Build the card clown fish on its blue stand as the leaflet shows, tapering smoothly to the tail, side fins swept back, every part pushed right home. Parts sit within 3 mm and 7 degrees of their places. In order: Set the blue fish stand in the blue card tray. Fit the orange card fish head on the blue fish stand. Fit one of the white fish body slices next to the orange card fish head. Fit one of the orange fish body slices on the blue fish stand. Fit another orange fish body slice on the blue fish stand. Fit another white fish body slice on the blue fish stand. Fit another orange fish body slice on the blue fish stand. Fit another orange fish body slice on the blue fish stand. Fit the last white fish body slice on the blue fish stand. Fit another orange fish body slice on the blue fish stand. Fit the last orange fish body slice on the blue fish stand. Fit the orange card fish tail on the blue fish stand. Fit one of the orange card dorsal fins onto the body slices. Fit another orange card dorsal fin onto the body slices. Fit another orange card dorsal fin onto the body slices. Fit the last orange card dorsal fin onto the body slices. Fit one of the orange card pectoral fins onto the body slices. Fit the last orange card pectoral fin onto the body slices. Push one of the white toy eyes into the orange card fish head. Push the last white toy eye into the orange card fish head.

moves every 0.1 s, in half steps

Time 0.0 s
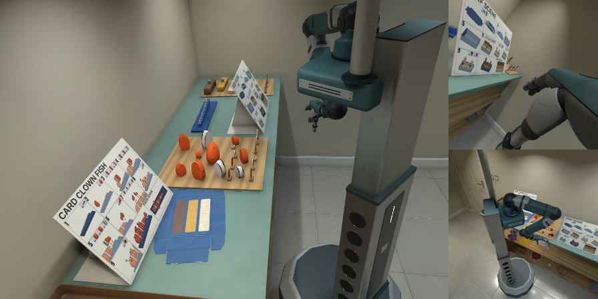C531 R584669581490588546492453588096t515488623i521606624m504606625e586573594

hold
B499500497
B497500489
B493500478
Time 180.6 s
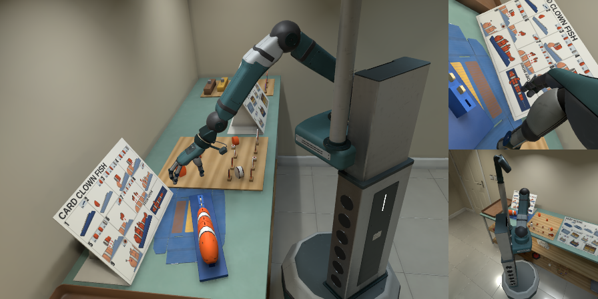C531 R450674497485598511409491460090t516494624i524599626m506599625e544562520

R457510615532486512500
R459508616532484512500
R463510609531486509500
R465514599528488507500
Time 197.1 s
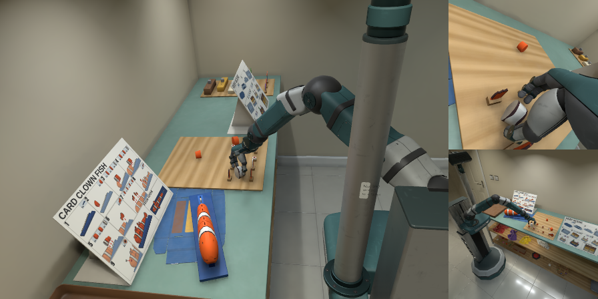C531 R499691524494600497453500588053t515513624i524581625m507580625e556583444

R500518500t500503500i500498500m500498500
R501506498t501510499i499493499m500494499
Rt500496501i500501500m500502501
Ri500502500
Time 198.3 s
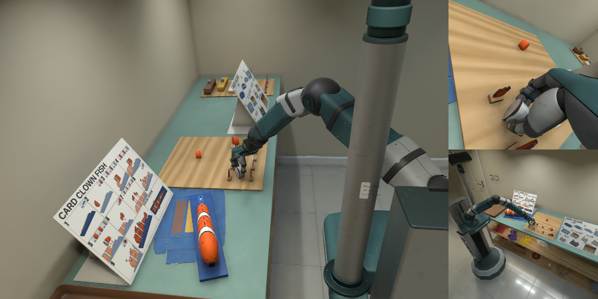C531 R499692524494600497453500588032t515522625i524570625m507569626e556584445

Ri500501500m500499499
Rt500505499i499500500m500498499
Ri500498500
R500502500502496496500
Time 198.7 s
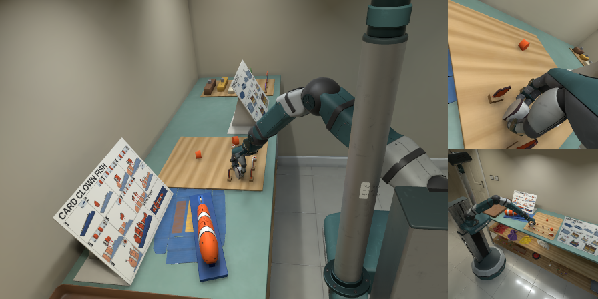C531 R499692524494600497453500588031t515524624i524571625m507569625e556584445

R500502500504490493500
R498502499507484490500
R499502497508480488500
R499502497509478487500
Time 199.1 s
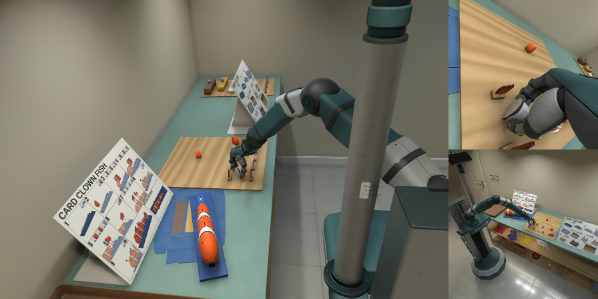C531 R499692524502600502442500582031t515524624i524571626m507569625e555584445

R499502497508480488500
R498502499506484492500
R498502499505490494500
R500502500504494497500
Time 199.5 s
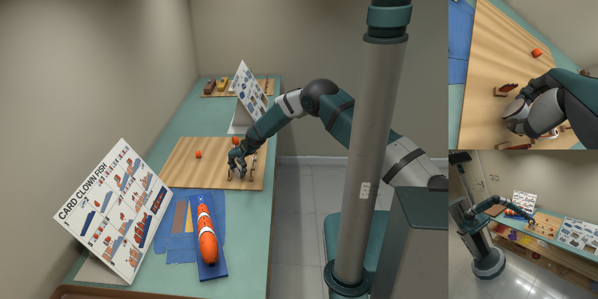C531 R499692524508599507434500575031t515523624i524571626m507569625e555584444

hold
hold
R501478498t501505499i499497499m500497499
R501454494t501509499i499495499m500495499
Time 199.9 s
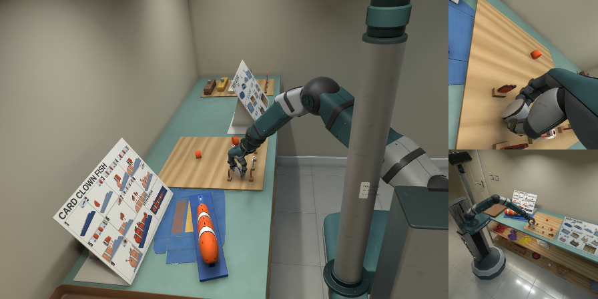C531 R499689524508599507433500575031t516524624i524570625m507568625e555583444

R498436472500498500500t501514497i499493498m499493498
R498430447500494500500
R499442419500492500500t501514497
R501458397500488500500m500494498
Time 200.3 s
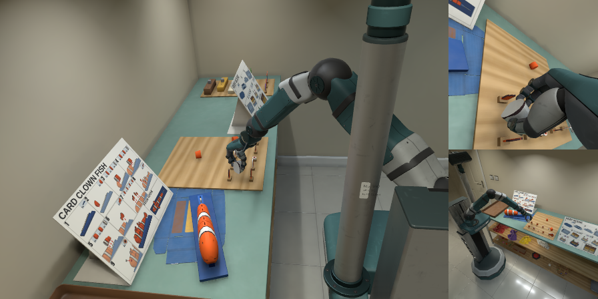C531 R499677510507599508430499571029t516524624i524570625m506568625e558569435

R502468386499486497500
R501470384499486497500
R501470384499484497500
R500470386499484497500
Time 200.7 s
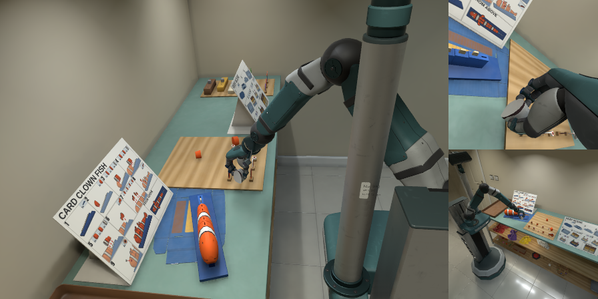C531 R499670486507599510422499563029t516524624i524570625m506568625e561555422

R497470386498484499500
R494472387498484499500
R494476401500484500500
R496482419498486499500
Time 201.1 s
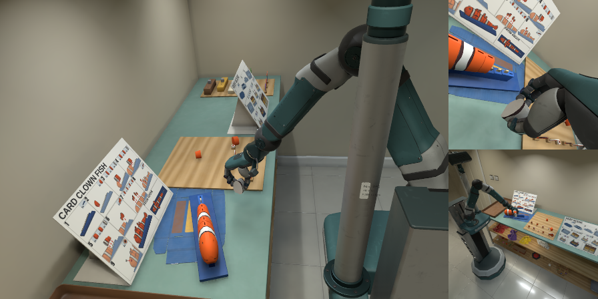C531 R499664464506599511415499553029t516524624i524570625m506568625e565546409

R497490453
R497496483
R497500496
hold
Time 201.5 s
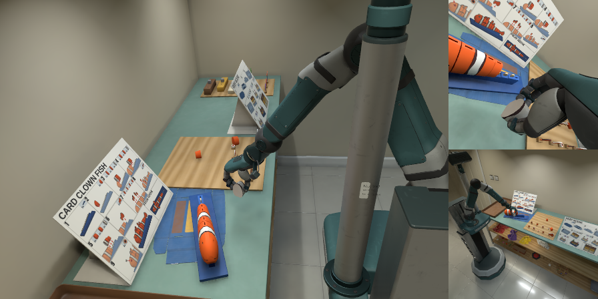C531 R498663460506599510414500552029t516524624i524570625m506568625e567545406

hold
hold
B503500500
B512500500
B525500500
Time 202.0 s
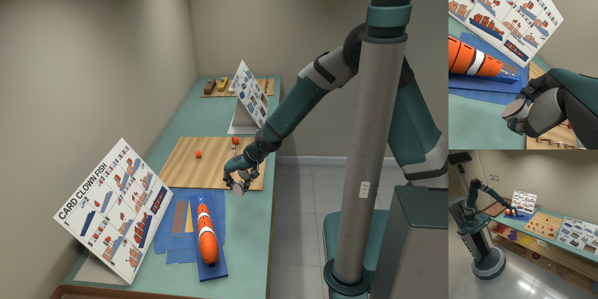C531 R498663462506599510414500551029t516524624i524570625m506568625e567545408

B537500500
B547500500
B556500500
B561500501
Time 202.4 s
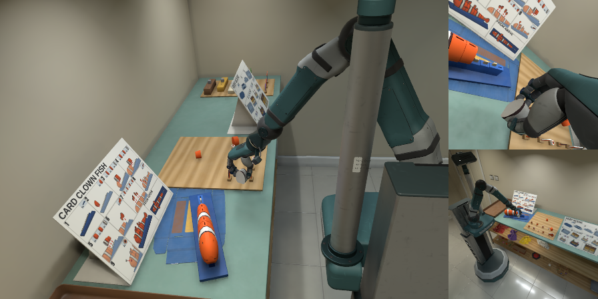C531 R502663481506599510414500552029t516524624i524570625m506568625e570545427

B563500501
B563500501
B560500500
B553500500
